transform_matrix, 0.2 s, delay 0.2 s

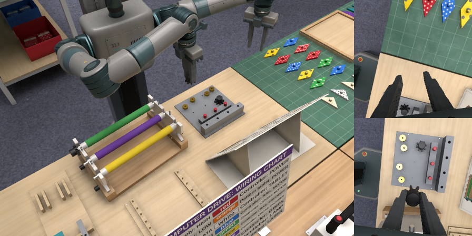R 437 134 1085, 0 5 -100, 100 8 0, 28. L 397 499 1059, 0 0 -100, 87 50 0, 45. Base. Camera 1224 -318 1902, -58 28 -76, 49 87 -6
right matrix: -0.076 0.997 0.000 0.437 0.996 0.076 0.050 0.134 0.050 0.004 -0.999 1.085; gripper: 0.028
left matrix: -0.497 0.868 -0.003 0.397 0.868 0.497 -0.002 0.499 0.000 -0.003 -1.000 1.059; gripper: 0.045
base: 0.000 0.000 0.000

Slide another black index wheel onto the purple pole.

right matrix: -0.076 0.997 -0.019 0.456 0.990 0.078 0.117 0.037 0.118 -0.010 -0.993 1.088; gripper: 0.000
left matrix: -0.497 0.868 -0.003 0.397 0.868 0.497 0.001 0.499 0.002 -0.002 -1.000 1.059
